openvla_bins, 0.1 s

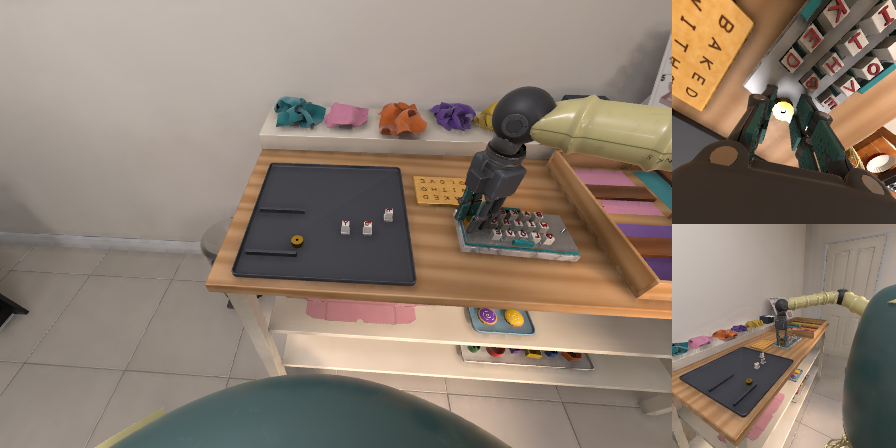R 297 -14 641, 0 68 73, 35 68 -64, 28. Camera 1351, 0 -68 -73

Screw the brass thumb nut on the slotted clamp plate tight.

129 128 128 128 101 99 64
